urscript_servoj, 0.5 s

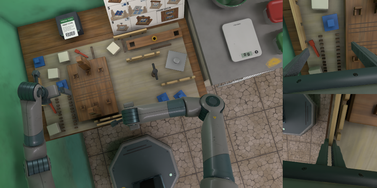R joints 53 27 -81 114 -124 95 -5, 465 -71 48, 0 0 -100, 100 -4 0, 9. L joints 43 21 -25 84 36 -115 24, 671 269 117, 0 0 -100, 0 -100 0, 128. Torso joints 877. Base. Camera 455 -114 1199, 9 -3 -100, -30 -95 0
servoj([0.9201, 0.4658, -1.4065, 1.9869, -2.1639, 1.6590, -0.0875]) # right
rq_move(236) # right
servoj([0.7567, 0.3607, -0.4447, 1.4612, 0.6228, -2.0158, 0.4120]) # left
rq_move(0) # left
set_torso([0.877])
set_base([0.000, 0.000, 0.0000])

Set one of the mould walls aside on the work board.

servoj([0.9681, 0.6298, -1.2815, 2.1044, -2.0397, 1.7342, 0.0672]) # right
rq_move(255) # right
